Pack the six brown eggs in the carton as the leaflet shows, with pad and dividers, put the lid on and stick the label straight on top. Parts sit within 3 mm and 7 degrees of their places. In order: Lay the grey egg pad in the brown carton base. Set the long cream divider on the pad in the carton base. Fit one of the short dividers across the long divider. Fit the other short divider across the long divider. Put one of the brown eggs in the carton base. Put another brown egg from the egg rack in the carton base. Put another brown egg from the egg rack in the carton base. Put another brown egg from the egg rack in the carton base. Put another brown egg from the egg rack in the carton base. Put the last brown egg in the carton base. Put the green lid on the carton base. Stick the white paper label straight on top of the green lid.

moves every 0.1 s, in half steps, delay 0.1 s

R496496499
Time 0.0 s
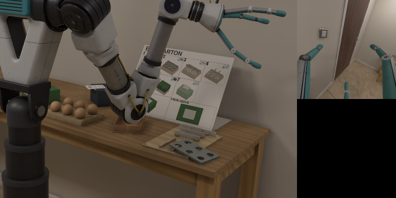C516 R586540568597524493486529405175t500404700i583548700m417548700e485605589

B496501500
B486504500
R495496497 B472507500
B459510500
B449513501
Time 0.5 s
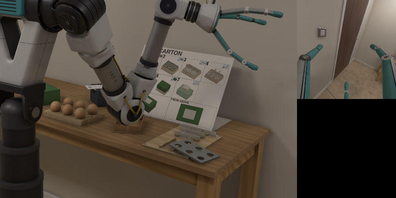C516 R579540560597525493486528405175t500404700i583548700m417548700e478605582

B442515501
B439515501
B441514500
B446513500
B454511500
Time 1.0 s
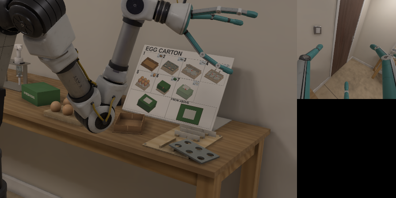C516 R558540539597524493486529405175t500404700i583548700m417548700e460605564

B465508500
B480505500
hold
hold
hold
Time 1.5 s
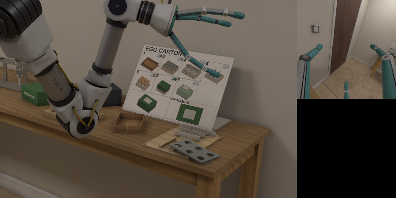C516 R550540530597525494486529405175t500404700i583548700m417548700e450605552

hold
hold
hold
hold
hold
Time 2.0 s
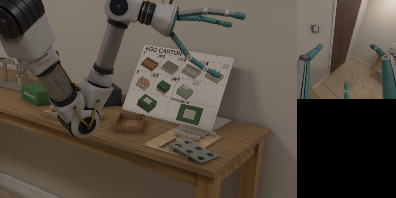C516 R550540530597525493486529405175t500404700i583548700m417548700e450605552

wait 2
R497496504
R499492514502496500500e507500495
R505488534502488498500e516498491
R508482559504480499500e527498487
R511476586506472499500e538496483
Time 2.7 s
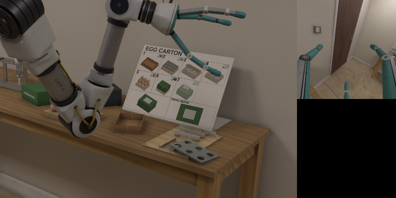C516 R551539535597524498491530405175t500404700i583548700m417548700e452605551

R509472614506464501500e550492478
R505472642504456503500e559488471
R496476665499448506500e566484467
R482484686492442511500e573480462
R466498703483436513500e580474459
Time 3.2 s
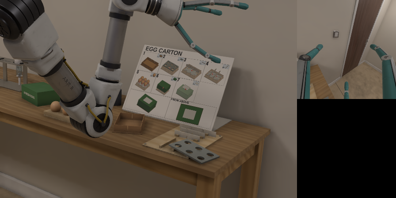C516 R552535564593527526517531406175t500404700i583548700m417548700e463602547

R447518718470430516500e583470456
R426546728456422515500e585464456
R405574733440416512500e582458458
R386602734427408505500e577456463
R370624724420402494500e569454471
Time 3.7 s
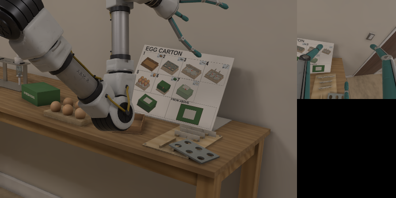C516 R537545611569547555560507420175t500404700i583548700m417548700e478595539

R359634706418394481500e566450477
R355632676419386467500e566444477
R359616638422378453500e573432472
R370594596429372440500e581418462
R387572552434372433500e588406449
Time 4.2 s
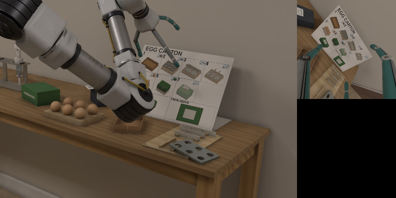C516 R512568644541568561591464480175t500404700i583548700m417548700e489586537

R407558513443374431500e589398437
R426550481449380432500e583394425
R441548457452388437500e574398419
R453550439455396444500e565398415
R464554427457404452500e552408417
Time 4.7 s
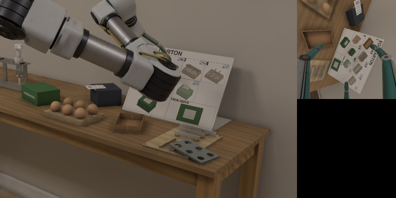C516 R495580644525576559548437561175t500404700i583548700m417548700e505567527

R472556419461412461500e543414413
R479556414464422468500e534424415
R483554413468432475500e525434419
R486550418472440480500e519440428
R489544424474450486500e513450435
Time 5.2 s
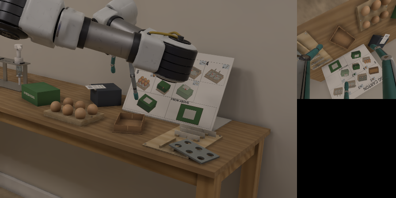C516 R490592628516585550490451586175t500404700i583548700m417548700e513551511

R490538432480458490500e510456443
R491530445483468494500e506470452
R492522458489476496500e503476464
R494512472492484498500
hold
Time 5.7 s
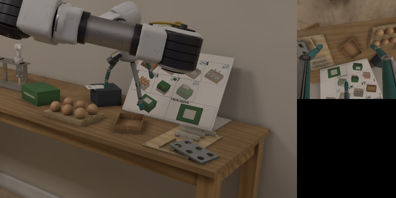C516 R488600615509590542465463586175t500404700i583548700m417548700e515542500

hold
R496500497
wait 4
R494496499
R494494499
hold
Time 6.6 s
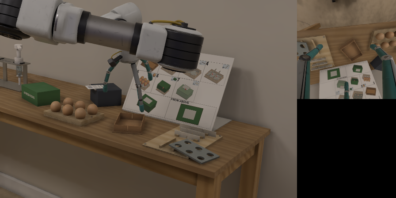C516 R488600614508591542463464586175t500404700i583548700m417548700e515542500

hold
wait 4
R508502493498504502500t500505500i495497500m505497500
R519506488497512505500t500511500i490495500m510495500
R538512475493522513500t500512500i490494500m510494500
R554518464492530519500t500511500i490494500m509495500
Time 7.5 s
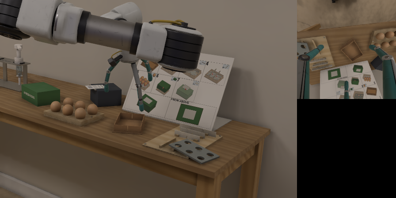C516 R489601613508591540467464587162t500412700i576544700m424544700e515542498

R566522457489536522500t500511500i490494500m509494500
R571524455489540522500t500511500i490494500m509494500
R573526454487542522500t500511500i490494500m509494500
R573526454487542522500t500511500i490494500m510495500
R575526454488542520500t500511500i490494500m510495500
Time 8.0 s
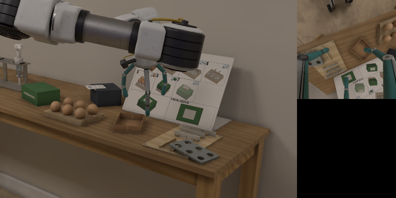C516 R502606605503595532495468595127t500430700i560535700m438535700e515539490

R573526454488544520500t500511500i490495500m510495500
R573526454486544520500t500502500i497499500m502499500
R573526454486544518500t500506500i492495500m508495500
R575526454484544517500t500503500i498499500m503498500
R575526454485544515500i496498500m504498500
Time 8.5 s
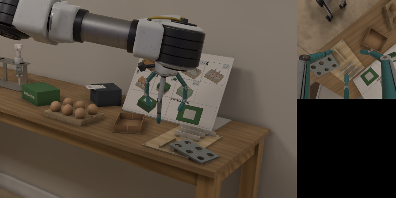C516 R517612595498597523527478594101t500442700i548528700m450529700e514538486

R573526454485544515500i502501500m499500500e500494498
R573526454483544515500
R573524454483544513500
R573526454483542513500
R566528459483540511500
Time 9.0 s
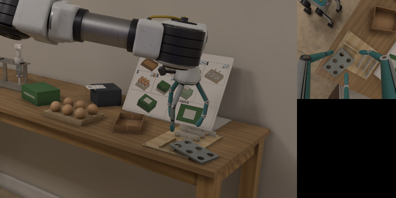C516 R530617587494599515552491585100t500444700i549528700m451528700e514538486

R557532463486534509500
R538536473489526506500
R522540482493518503500
R508540491
R500534498498504500500
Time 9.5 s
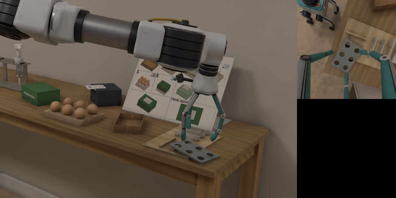C516 R541625580490599507570502571100t500444700i549528700m451528700e514540489

R498522500
R496512501
hold
hold
hold
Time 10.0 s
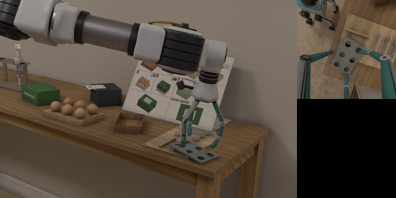C516 R541629580490599507571503570100t500444700i549528700m451528700e514541490

Rt500509500i502501500m499501500
hold
Rt500509500
Rt500508500
Rt500507500
Rt500507500
